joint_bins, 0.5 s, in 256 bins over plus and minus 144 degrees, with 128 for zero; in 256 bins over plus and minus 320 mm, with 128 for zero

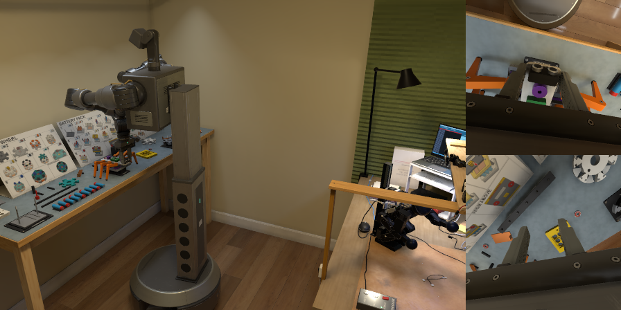R joints 104 53 -119 116 -71 0 11, 451 -370 202, 0 0 -100, -65 -76 0, 45. L joints 83 -13 -120 121 -69 -20 -147, 266 6 90, 0 0 -100, 16 99 0, 51. Torso joints 884. Base. Camera -870 1767 900, 25 -90 -36, -96 -27 0

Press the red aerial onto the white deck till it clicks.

128 128 128 128 128 128 128 105 135 136 134 129 127 135 134 118 128 128 128 128
